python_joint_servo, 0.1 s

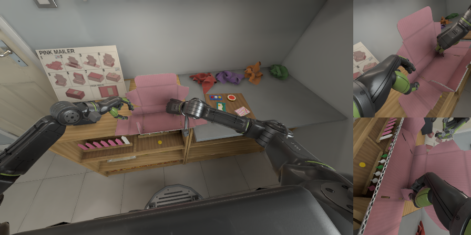R joints 49 34 -66 109 25 -59 -8, 529 -66 41, 58 -23 -78, 38 93 1, 0, tips 13 44 121, 20 57 124, 4 54 122, -10 43 56, -22 42 51. L joints 34 57 -36 114 70 -46 14, 490 170 110, 13 -39 -91, -83 46 -31, 34, tips 15 -22 124, 24 -72 125, 7 -72 125, -10 -40 66, -22 -39 59. Torso joints 360. Base. Head -8 52. Camera 94 -9 542, 61 -9 -79, -14 -99 0
right.servo_j([0.860, 0.592, -1.148, 1.911, 0.429, -1.026, -0.146])
right.gripper.move(0.000)
right.move_thumb(0.013, 0.044, 0.121)
right.move_index(0.020, 0.057, 0.124)
right.move_middle(0.004, 0.054, 0.122)
right.move_ring(-0.010, 0.043, 0.056)
right.move_little(-0.022, 0.042, 0.051)
left.servo_j([0.599, 0.990, -0.635, 1.987, 1.221, -0.801, 0.239])
left.gripper.move(0.034)
left.move_thumb(0.015, -0.022, 0.124)
left.move_index(0.024, -0.072, 0.125)
left.move_middle(0.007, -0.072, 0.125)
left.move_ring(-0.010, -0.040, 0.066)
left.move_little(-0.022, -0.039, 0.059)
torso.move(0.360)
base.move(0.000, 0.000, 0.000)
head.move(-0.141, 0.906)

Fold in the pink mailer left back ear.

right.servo_j([0.854, 0.590, -1.155, 1.896, 0.432, -1.020, -0.147])
right.move_thumb(0.021, 0.075, 0.102)
right.move_index(0.020, 0.039, 0.116)
right.move_middle(0.005, 0.039, 0.113)
right.move_ring(-0.010, 0.044, 0.055)
right.move_little(-0.021, 0.041, 0.051)
left.servo_j([0.590, 0.995, -0.613, 1.932, 1.235, -0.817, 0.340])
left.gripper.move(0.036)
left.move_little(-0.021, -0.039, 0.058)
